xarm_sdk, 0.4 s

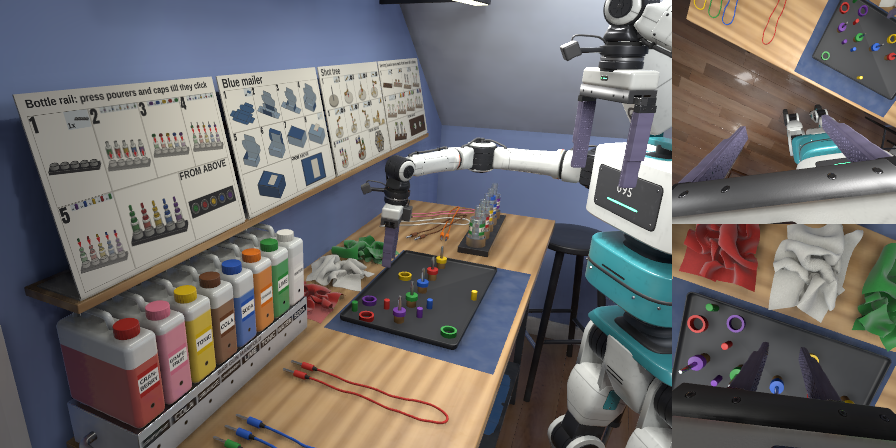R 582 -314 974, 7 -4 -100, -41 -91 0, 52. L 330 172 1337, 0 0 -100, 0 -100 0, 128. Base. Camera 886 967 1548, -11 -93 -34, -99 12 0
right.set_servo_cartesian([581.9, -314.0, 973.6, 179.8, -4.5, -24.2])
right.set_gripper_position(347)
left.set_servo_cartesian([330.5, 172.5, 1337.4, 180.0, -0.1, 0.1])
left.set_gripper_position(850)
base.move(0.0, 0.0, 0.0)

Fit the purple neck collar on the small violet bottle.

right.set_servo_cartesian([639.3, -244.2, 946.8, 179.9, -4.9, -19.5])
left.set_servo_cartesian([330.6, 172.7, 1337.4, 179.9, 0.0, 0.1])
base.move(-0.3, 0.0, 0.0)
